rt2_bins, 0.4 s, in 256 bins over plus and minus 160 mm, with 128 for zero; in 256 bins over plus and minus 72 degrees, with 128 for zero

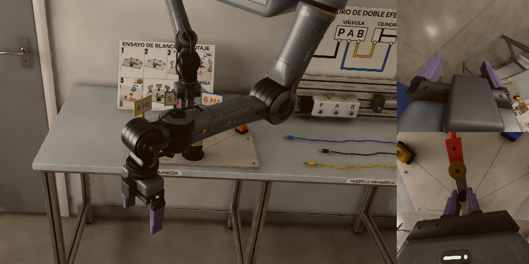R -21 -281 125, 0 0 -100, -91 41 1, 21. L 518 184 242, 0 0 -100, 0 -100 0, 94. Base. Camera 949 779 925, -60 -61 -53, -74 67 7

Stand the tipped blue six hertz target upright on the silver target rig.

0 129 127 128 128 128 129 254 128 128 128 128 128 128 0 128 128 128
